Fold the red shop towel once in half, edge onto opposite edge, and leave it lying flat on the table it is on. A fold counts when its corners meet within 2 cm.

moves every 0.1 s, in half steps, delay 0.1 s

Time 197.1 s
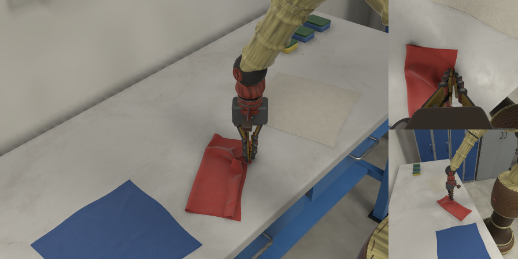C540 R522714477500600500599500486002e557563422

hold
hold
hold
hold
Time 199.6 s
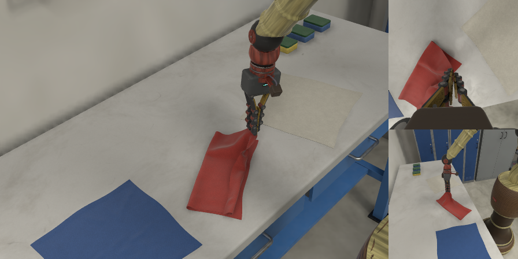C540 R526699488490599496592511537001e567557423

hold
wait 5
R496482495500498500500
R491466495
R487458495500496500500
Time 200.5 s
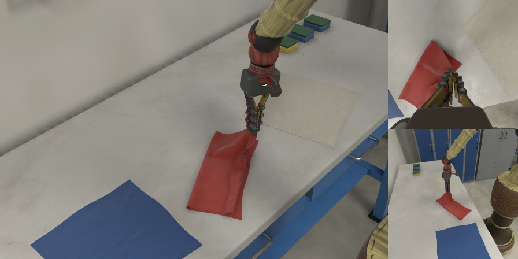C540 R525698488490599496592511537001e567555422

R485464494
R482466495
R479466497501500498500
R476468498
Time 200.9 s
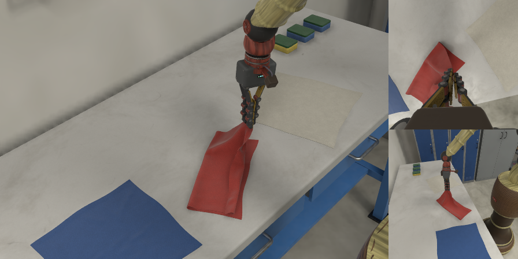C540 R522690487490599496592510539001e566553419

R473470499501500498500
R472474501502500496500
R472476501502500496500
R484486500
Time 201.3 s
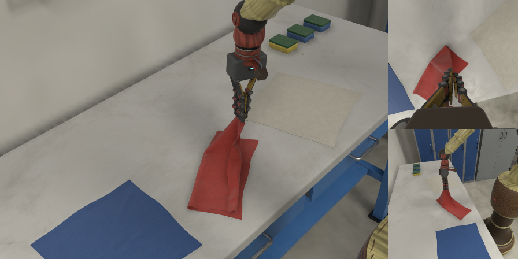C540 R517685487492600497592508539001e564552418

R496492500
hold
hold
hold
